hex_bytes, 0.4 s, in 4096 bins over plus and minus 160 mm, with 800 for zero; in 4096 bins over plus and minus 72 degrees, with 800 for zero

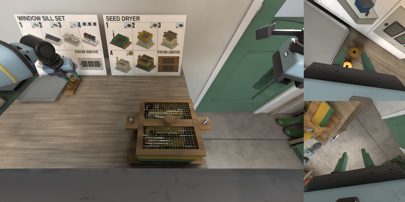R 310 235 206, 0 100 0, 52 0 86, 42. L -442 408 454, -9 96 28, 95 0 32, 44. Base. Head 0 54. Camera 447, 0 81 59, 100 0 0

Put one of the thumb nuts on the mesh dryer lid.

8008008008008008009D37D48048888008008009A9800800800800800
